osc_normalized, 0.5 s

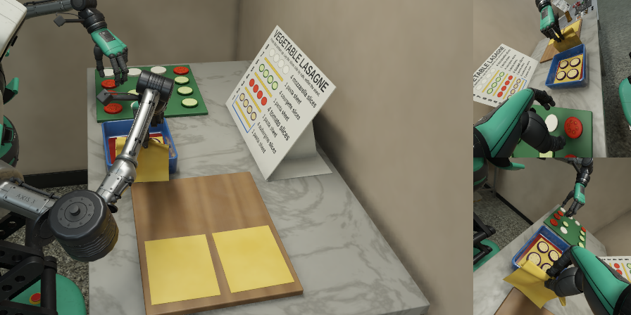R 441 -56 122, -1 0 -100, 0 100 0, 0, tips 14 36 125, 25 45 124, 6 48 126, -10 43 56, -22 42 50. L 399 302 123, 1 -1 -100, -57 82 -1, 61, tips 15 -8 124, 24 -85 125, 6 -85 125, -10 -40 66, -21 -40 59. Base. Camera 317 -1045 771, 28 77 -57, 95 -30 6

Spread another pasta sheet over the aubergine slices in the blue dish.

[0.009, 0.264, -0.158, 0.115, 0.004, -0.013, 1.00, 0.000, 0.000, 0.000, 0.000, 0.000, 0.000, 0.000, 0.000, 0.000, 0.000, 0.000, 0.000, 0.000, 0.000, 0.000, 0.000, 0.000, 0.000, 0.000, 0.000, 0.000, -0.28, 0.000, 0.000, 0.000, 0.000, 0.000, 0.000, 0.000, 0.000, 0.000, 0.000, 0.000, 0.000, 0.000, 0.000, 0.000, 0.000, 0.000, 0.000]
